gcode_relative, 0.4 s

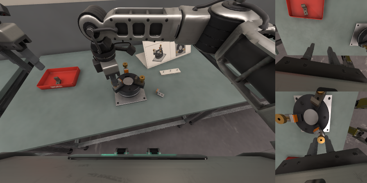R 376 103 997, 1 0 -100, -91 -42 -1, 24. L 369 369 1083, 0 0 -100, -1 -100 0, 45. Base. Head 0 55. Camera 112 0 1295, 57 0 -82, 0 -100 0

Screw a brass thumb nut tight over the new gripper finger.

T1 G91 G1 X0.0 Y0.1 Z0.0 A0.0 B0.0 C-31.1 S19.8
